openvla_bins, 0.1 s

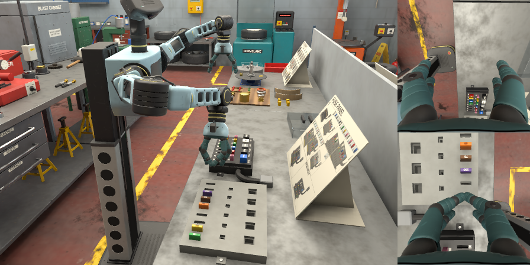R 50 99 1052, -7 100 -1, -98 -7 18, 0, tips 19 -3 131, 19 6 132, -19 25 131, -19 -25 131. L 119 -312 1560, 1 91 40, 98 7 -18, 112, tips 19 66 131, 19 -66 131, -19 -66 131, -19 66 131. Base. Camera 1473, -1 -92 -40

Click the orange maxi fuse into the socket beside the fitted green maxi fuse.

124 136 111 128 128 128 0 128 128 128 128 128 128 128 128 128 128 128 128 128 128 128 128 128 128 255 128 128 128 128 128 128 128 128 128 128 128 128 128 128 128
